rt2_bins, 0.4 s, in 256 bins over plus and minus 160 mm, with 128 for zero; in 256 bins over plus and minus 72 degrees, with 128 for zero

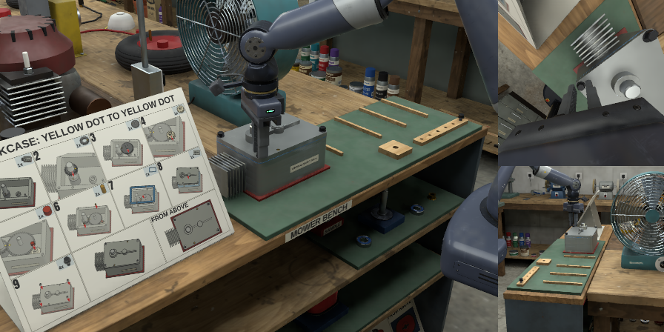R 548 186 126, -1 0 -100, 81 -58 0, 20. Base. Camera -48 1046 653, 52 -71 -48, -81 -59 0

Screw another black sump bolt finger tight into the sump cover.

0 128 128 128 128 128 128 225 128 128 128
